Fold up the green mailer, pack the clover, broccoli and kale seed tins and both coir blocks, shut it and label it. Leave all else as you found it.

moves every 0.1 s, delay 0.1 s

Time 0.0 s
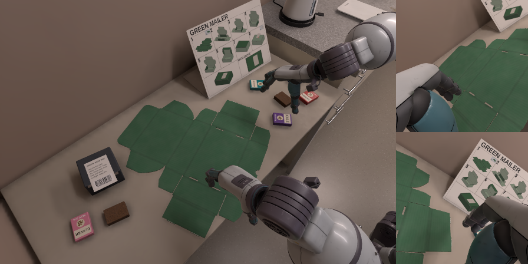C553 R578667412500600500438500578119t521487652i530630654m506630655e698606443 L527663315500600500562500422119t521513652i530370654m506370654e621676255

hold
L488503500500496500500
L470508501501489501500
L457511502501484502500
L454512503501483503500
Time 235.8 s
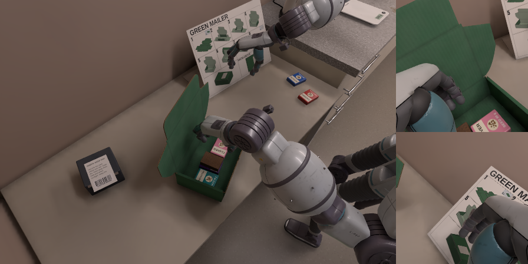C553 R547668454487599498410489542067t521514653i530602655m505602655e669615521 L520675368510599512579499438073t521489653i530396654m506396655e617673289

R474493461e464508477 L488497471497520500500
R482486458499499502500e467505478 L488496472497519500500
R487481455499499502500e468503479 L488496471497519500500
R491480453499500502500e469502478 L488497471497519500500
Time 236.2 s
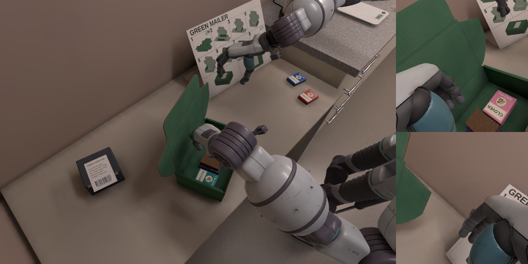C553 R537664437484599496410487541067t521514653i530602655m505602655e653618512 L514673356511599504558497419073t521489653i530396654m505395655e609665278

R493478452499500502500e468501476 L488496472497519501500
R493476452499500502500e468499475 L488495472497519501500
R493478452499499502500e468499473 L489497472497518500500
R493478452499499502500e468498471 L488497472497518500500
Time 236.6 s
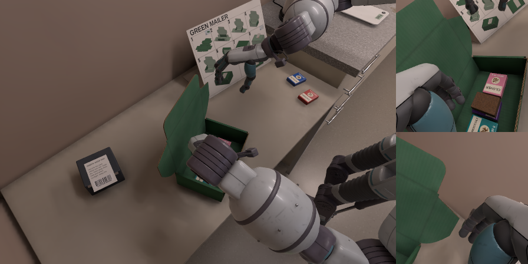C553 R533655417481598494410486542067t521514653i530602655m505602655e639618502 L509671343510599496533493406073t521489653i530396654m505395655e601656269

R493478452e468497470 L489496474497518501500
R493478452499500501500e468496468 L493498483497511500500
R493478452499500502500e469496467 L497500494499504500500
R494477453499499502500e471494465 L500500500
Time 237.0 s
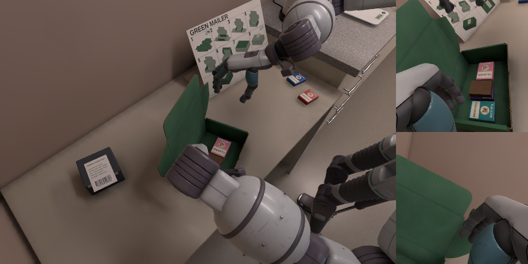C553 R530645397479598492410484541067t521514653i530602655m505602655e626617489 L506670335508599491513490401073t521489653i530396654m505395655e594648264

R494479456e474494466
R496485472499500501500e483495478
R499496489
hold
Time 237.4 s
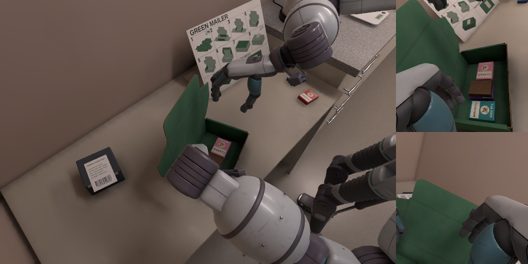C553 R528638382478597491410483541067t521514653i530602655m506602655e615615477 L506670334508599491513490401073t521489653i530396654m505395655e594648264

hold
hold
hold
R499501499 L500500498
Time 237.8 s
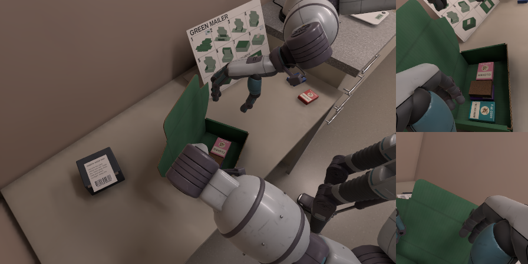C553 R528638382478597491410483541067t521514653i530602655m506602655e615615477 L506670335508599491513490401073t521489653i530396654m505395655e594648264

R499501499
L501500500
hold
hold
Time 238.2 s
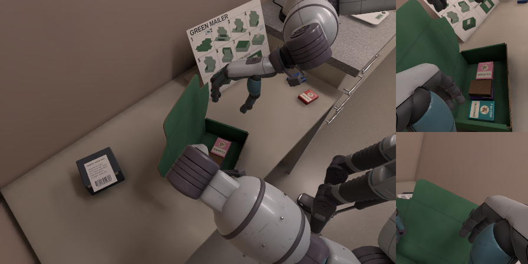C553 R527638382478597491410483541067t521514653i530602655m506602655e615615476 L506670334508599491513490401073t521489653i530396654m505395655e594648264

hold
R487487505501500503500t500504500i500497500m500496500 L508502517498500499500t500496500i500504500m500504500
R474475510501500506500t500507500i500493500m500493500 L516503536497500498500t500493500i500507500m500507500
R468468514501500507500t500510500i500490500m500490500e493479504 L520503545496500498500t500490500i500510500m500510500
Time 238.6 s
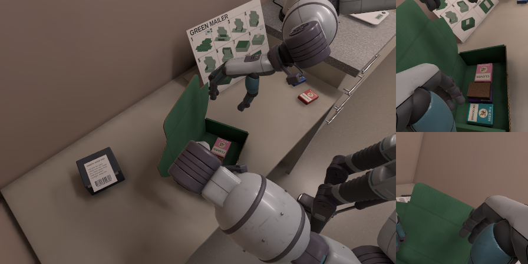C553 R524635383475596492411480541064t522516653i530600655m506600655e614614476 L508671339509599490513489401069t522487653i530398654m505397655e594649264

R469470515501500507500t500504500i500495500m500494500e494479505 L520504544497500498500t500489500i500505500m500505500
R468472515501500507500t500503500i500495500m500495500e495482504 L516511536498500498500t500497500i500505500m500505500
R467479514501500506500t500503500e496487502 L512522525499500498500t500498500i500504500m500504500
R465492514501500504500e497493500 L507534513t500501500i500501500m500501500
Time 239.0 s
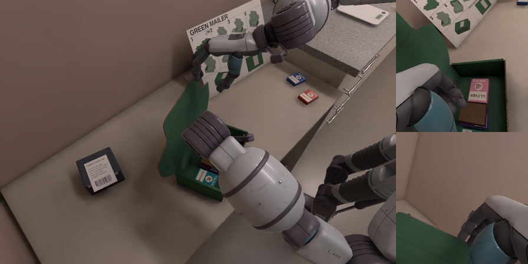C553 R510623389466594494413472541049t522522653i530592655m506591655e612606478 L516674355512598485513483402052t522478653i530406655m505406655e591651270

R467504514t500506499i500495499m500497499e498498499 L502540504500501500500t500491499i500505499m500503499
R479518510t500501500i500499500m500500499e502506499 L500533500t500499500i500501500m500501500
R493526504i500501500e505513500 L500521500t500498500i500501500
R501530500m500501500e507516500 L500514500t500502500
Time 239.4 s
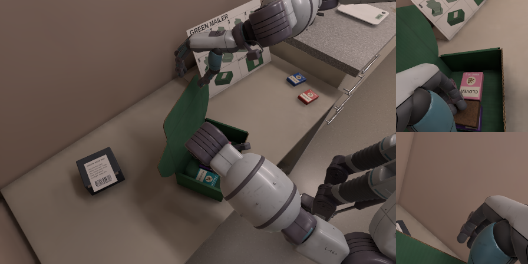C553 R499626394465593494414470540042t522527653i530588654m506589654e610604477 L517688357512598484512483402045t522474653i530409654m505408654e594655273

R503529499e507516500 L501514500
R502518499e505510500 L501511499
hold
Li500498501
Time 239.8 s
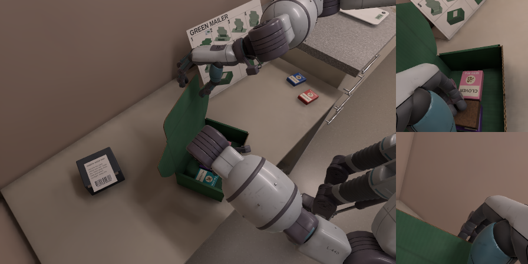C553 R500635394464593494414469540044t521526653i530590655m506590654e613610477 L517691358511598486512485402044t522475653i530411654m505411653e596656274

Lm501496503
Li500497501m501495503
Lm501494503
Li499496501m500494503
R497499499 Lm500493503
Lm500493504
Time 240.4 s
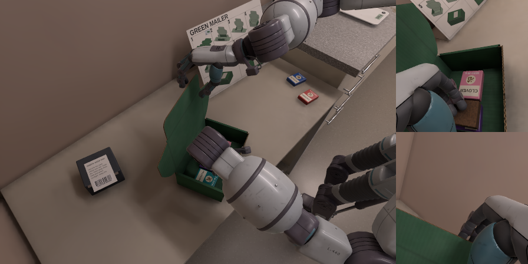C553 R500635394464593494414469540044t521526653i530590655m506590654e613610477 L517691358510599487512485402044t522475653i530410654m506411653e596657273

R497499500 Li499496501m501493504
Lm501492504
hold
Rt500504500i500497500m500498500 Li500496501m500491504
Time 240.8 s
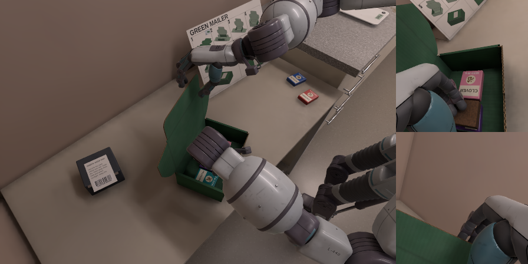C553 R500635394464593494414469540044t521526653i530590655m506590654e613610476 L517690358510599487512485402045t522475653i529409655m506411654e596657273

Rt500505500i500495500m500496500
Rt500505500
Rt500504500i500495500m500496500 Lm500490504
Rt500504500i500495500m500496500
Rt500504500i500495500m500496500
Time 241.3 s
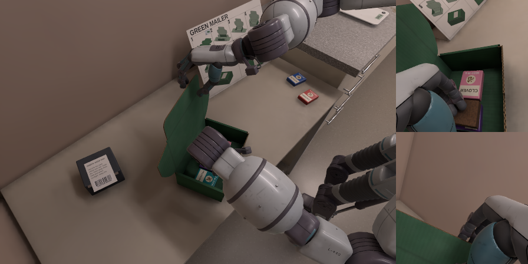C553 R500635394464593494414469540034t522531653i530585655m506586654e613610477 L517690358510599487512485402045t522475653i529409655m506410654e596657273

Rt500504500i500495500m500496500 Li500496500m500489504
Rt500504500i500495500m500496500
Rt500504500i500495500m500496500
Rt499504500i500495500m500496500 Lm500488504
